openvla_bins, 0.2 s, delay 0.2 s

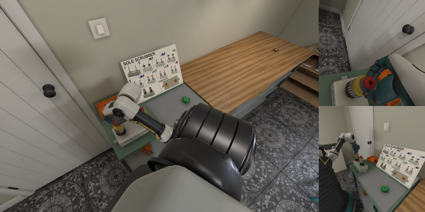R -214 75 659, 1 61 79, -99 -11 9, 25, tips 16 26 124, 23 67 125, 7 67 126, -10 43 56, -22 41 51. Base. Head -57 52. Camera 750, 0 -61 -79

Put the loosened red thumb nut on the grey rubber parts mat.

128 128 128 127 94 84 28 128 128 128 128 128 128 128 128 128 128 128 128 128 128 128 128 128 128 128 128
